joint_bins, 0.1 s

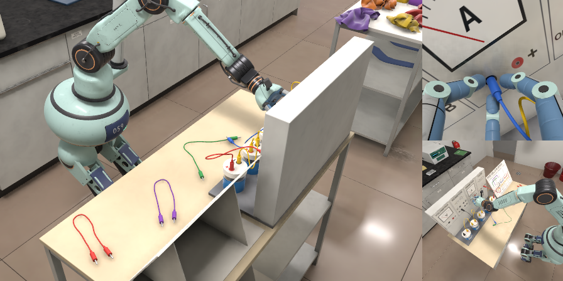R joints -9 31 91 51 -34 111, 739 7 219, 90 -29 -32, -42 -40 -81, 22, tips 0 -19 146, 17 9 147, -16 10 147. Torso joints 205. Base. Camera 1028 -1092 984, -37 70 -61, 88 48 2

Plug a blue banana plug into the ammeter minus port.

128 123 132 127 133 122 51 128 128 128 128 128 128 128 128 128 128 128 128 128
